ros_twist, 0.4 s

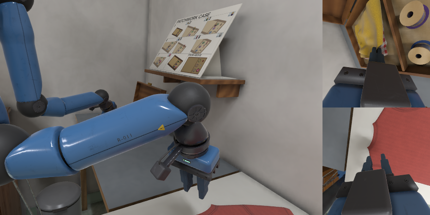R 589 -187 138, 25 23 -94, 67 -74 -1, 28. L 384 601 51, 27 62 -73, -29 -67 -68, 3. Base. Camera 416 -555 420, 21 95 -24, 98 -20 6

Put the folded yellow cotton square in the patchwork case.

right_twist: {linear: {x: 0.000, y: 0.000, z: 0.000}, angular: {x: 0.00, y: 0.00, z: 0.00}}
right_gripper: {position: 0.028}
left_twist: {linear: {x: 0.004, y: 0.004, z: -0.002}, angular: {x: 0.00, y: 0.00, z: 0.00}}
left_gripper: {position: 0.000}
cmd_vel: {linear: {x: -0.004, y: -0.007}, angular: {z: 0.001}}
